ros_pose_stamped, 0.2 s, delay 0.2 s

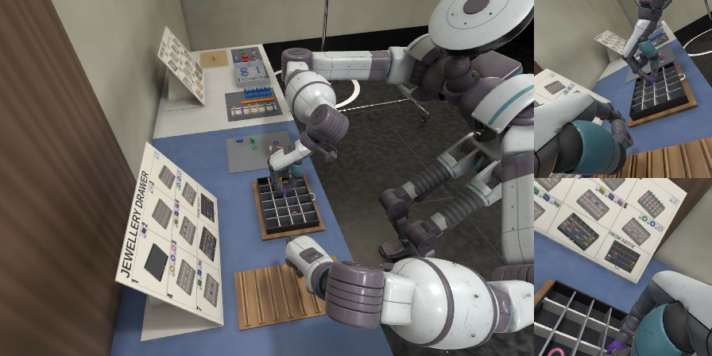R 752 57 59, 4 -1 -100, 96 -29 4, 0, tips 22 44 153, 24 69 155, 9 55 79. L 815 373 92, 5 -20 -98, -25 95 -20, 0, tips 45 -96 117, 40 -136 150, 7 -50 80. Base. Camera 966 719 742, -17 -71 -68, -96 28 -5
right_pose: {position: {x: 0.7515, y: 0.0575, z: 0.0585}, orientation: {x: 0.804, y: 0.594, z: 0.013, w: 0.015}}
right_gripper: {position: 0.0000}
right_thumb: {thumb_x: 0.0215, thumb_y: 0.0444, thumb_z: 0.1526}
right_index: {index_x: 0.0245, index_y: 0.0686, index_z: 0.1549}
right_middle: {middle_x: 0.0090, middle_y: 0.0549, middle_z: 0.0793}
left_pose: {position: {x: 0.8151, y: 0.3729, z: 0.0920}, orientation: {x: -0.128, y: 0.987, z: -0.101, w: 0.012}}
left_gripper: {position: 0.0000}
left_thumb: {thumb_x: 0.0446, thumb_y: -0.0961, thumb_z: 0.1166}
left_index: {index_x: 0.0403, index_y: -0.1365, index_z: 0.1500}
left_middle: {middle_x: 0.0073, middle_y: -0.0497, middle_z: 0.0800}
base: {forward: 0.0000, left: 0.0000, turn_left: 0.000}

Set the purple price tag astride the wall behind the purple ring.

right_pose: {position: {x: 0.7515, y: 0.0576, z: 0.0461}, orientation: {x: 0.804, y: 0.594, z: 0.013, w: 0.015}}
right_gripper: {position: 0.0001}
right_thumb: {thumb_x: 0.0224, thumb_y: 0.0525, thumb_z: 0.1503}
right_index: {index_x: 0.0264, index_y: 0.0601, index_z: 0.1521}
right_middle: {middle_x: 0.0090, middle_y: 0.0549, middle_z: 0.0791}
left_pose: {position: {x: 0.8153, y: 0.3729, z: 0.0919}, orientation: {x: -0.128, y: 0.987, z: -0.101, w: 0.012}}
left_thumb: {thumb_x: 0.0446, thumb_y: -0.0960, thumb_z: 0.1166}
left_index: {index_x: 0.0398, index_y: -0.1356, index_z: 0.1501}
left_middle: {middle_x: 0.0072, middle_y: -0.0497, middle_z: 0.0806}
